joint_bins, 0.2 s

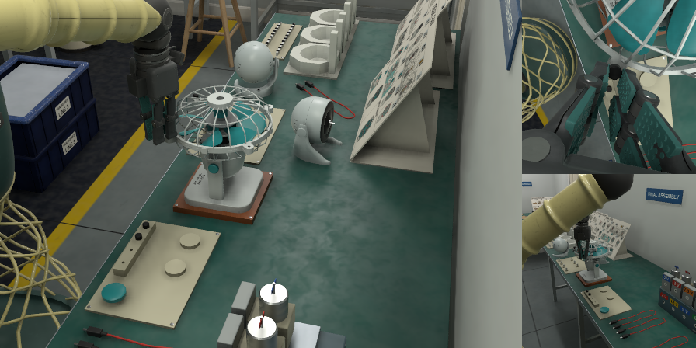R joints 131 30 63 122 118 69 26, 557 -15 203, 0 1 -100, 79 -61 0, 13. Torso joints 531. Base. Camera 913 -1041 844, -13 81 -57, 99 15 -1

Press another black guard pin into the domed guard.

128 128 128 128 127 127 128 15 128 128 128 128
